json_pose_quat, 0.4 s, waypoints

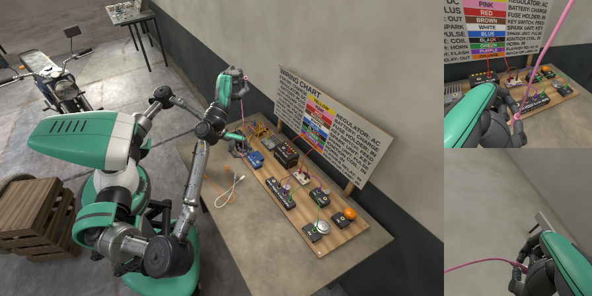R 572 53 621, 91 42 0, -27 58 77, 0, tips 18 36 106, 19 56 107, 6 45 62, -10 43 56, -22 42 51. L 559 88 205, 12 -67 -73, -98 -18 0, 0, tips 17 -35 105, 19 -57 108, 6 -44 70, -10 -40 62, -21 -40 55. Base. Camera 449 -583 984, 2 70 -72, 99 -12 -8
{"right": {"position": [0.572, 0.053, 0.621], "rotation": [0.558, 0.155, 0.691, 0.432], "gripper": 0.000, "thumb": [0.018, 0.036, 0.106], "index": [0.019, 0.056, 0.107], "middle": [0.006, 0.045, 0.062], "ring": [-0.010, 0.043, 0.056], "little": [-0.022, 0.042, 0.051]}, "left": {"position": [0.559, 0.088, 0.205], "rotation": [0.234, 0.714, -0.596, 0.282], "gripper": 0.000, "thumb": [0.017, -0.035, 0.105], "index": [0.019, -0.057, 0.108], "middle": [0.006, -0.044, 0.070], "ring": [-0.010, -0.040, 0.062], "little": [-0.021, -0.040, 0.055]}, "base": [0.000, 0.000, 0.000]}

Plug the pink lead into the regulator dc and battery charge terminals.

{"right": {"thumb": [0.019, 0.052, 0.098], "index": [0.023, 0.039, 0.093]}, "left": {"thumb": [0.019, -0.042, 0.102], "index": [0.020, -0.047, 0.102], "middle": [0.006, -0.044, 0.065], "ring": [-0.010, -0.041, 0.057], "little": [-0.021, -0.040, 0.052]}}
